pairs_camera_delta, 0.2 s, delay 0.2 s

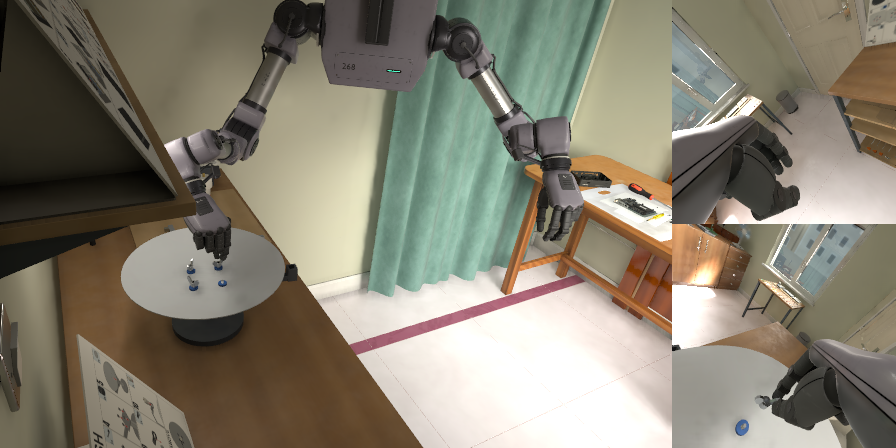R -253 67 1095, 0 88 47, 68 35 -65, 0, tips 15 39 124, 21 51 125, 5 45 63, -12 43 56, -28 40 50. L 478 16 1153, -9 86 50, -15 -51 85, 23, tips 15 -28 124, 22 -66 125, 5 -65 125, -11 -40 66, -27 -38 60. Base. Camera 857, 9 -86 -50

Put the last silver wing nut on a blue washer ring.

R: position x=-2 y=+25 z=+15 thumb thumb_x=+3 thumb_y=+8 thumb_z=-2 index index_x=-1 index_y=-9 index_z=-4 middle middle_x=+0 middle_y=+0 middle_z=+0 ring ring_x=+0 ring_y=+0 ring_z=+0 little little_x=+0 little_y=+0 little_z=+0 | L: grip=+1 thumb thumb_x=+0 thumb_y=+0 thumb_z=+0 index index_x=+0 index_y=+0 index_z=+0 middle middle_x=+0 middle_y=+0 middle_z=+0 ring ring_x=+0 ring_y=+0 ring_z=+0 little little_x=+0 little_y=+0 little_z=+0 | base forward=+0 left=+0 turn_left=+0.0
